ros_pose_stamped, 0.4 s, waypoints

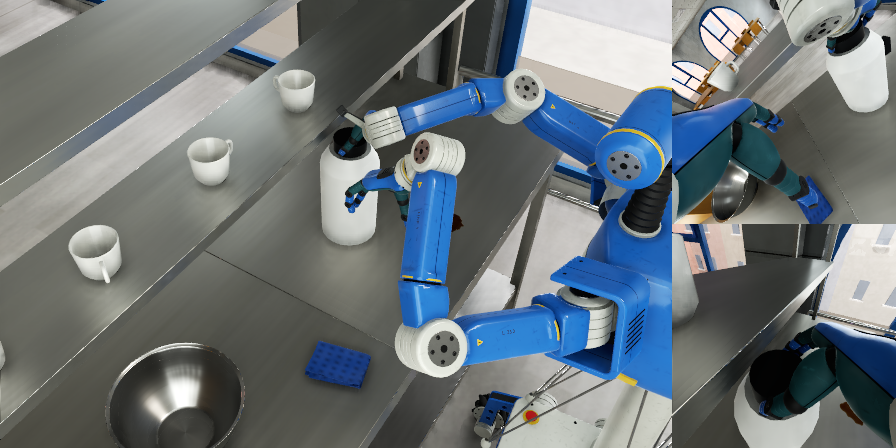R 701 -17 282, 59 1 -80, 0 -100 -1, 72, tips 12 4 124, 21 91 126, 4 92 126. L 509 228 336, 0 0 -100, -100 0 0, 96, tips 15 12 123, 21 -106 124, 4 -106 125. Camera 116 1158 1286, 34 -63 -70, -88 -47 0
right_pose: {position: {x: 0.7011, y: -0.0166, z: 0.2819}, orientation: {x: -0.950, y: 0.000, z: -0.313, w: 0.003}}
right_gripper: {position: 0.0725}
right_thumb: {thumb_x: 0.0122, thumb_y: 0.0037, thumb_z: 0.1244}
right_index: {index_x: 0.0205, index_y: 0.0906, index_z: 0.1256}
right_middle: {middle_x: 0.0040, middle_y: 0.0918, middle_z: 0.1255}
left_pose: {position: {x: 0.5091, y: 0.2285, z: 0.3365}, orientation: {x: 0.707, y: -0.707, z: 0.000, w: 0.001}}
left_gripper: {position: 0.0960}
left_thumb: {thumb_x: 0.0151, thumb_y: 0.0120, thumb_z: 0.1231}
left_index: {index_x: 0.0212, index_y: -0.1056, index_z: 0.1243}
left_middle: {middle_x: 0.0041, middle_y: -0.1062, middle_z: 0.1253}

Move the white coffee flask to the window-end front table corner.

right_pose: {position: {x: 0.6996, y: -0.0166, z: 0.2917}, orientation: {x: -0.948, y: -0.001, z: -0.319, w: 0.001}}
right_gripper: {position: 0.0575}
right_thumb: {thumb_x: 0.0190, thumb_y: 0.0395, thumb_z: 0.1195}
right_index: {index_x: 0.0202, index_y: 0.0681, index_z: 0.1244}
right_middle: {middle_x: 0.0042, middle_y: 0.0821, middle_z: 0.1243}
left_pose: {position: {x: 0.5078, y: 0.2286, z: 0.3370}, orientation: {x: 0.707, y: -0.707, z: 0.000, w: 0.000}}
